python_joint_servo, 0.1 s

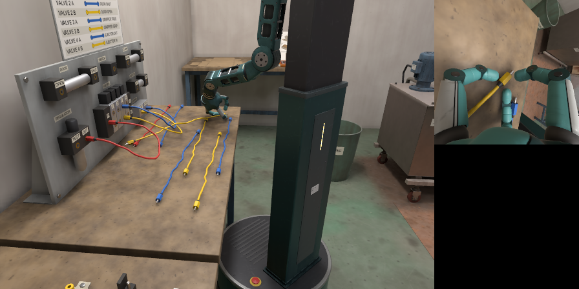R joints -19 -3 76 -32 -47 168, 395 -35 812, 7 -66 -75, -82 -46 33, 34, tips 0 -24 136, 21 12 136, -24 14 136. Torso joints 826. Base. Camera -690 864 1290, 71 -56 -42, -62 -78 -2
arm.servo_j([-0.336, -0.053, 1.328, -0.565, -0.813, 2.928])
arm.gripper.move(0.034)
arm.move_thumb(0.000, -0.024, 0.136)
arm.move_index(0.021, 0.012, 0.136)
arm.move_middle(-0.024, 0.014, 0.136)
torso.move(0.826)
base.move(0.000, 0.000, 0.000)

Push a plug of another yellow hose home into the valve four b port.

arm.servo_j([-0.338, -0.044, 1.301, -0.579, -0.805, 2.953])
arm.gripper.move(0.021)
arm.move_thumb(0.000, -0.019, 0.134)
arm.move_index(0.013, 0.008, 0.132)
arm.move_middle(-0.017, 0.010, 0.132)
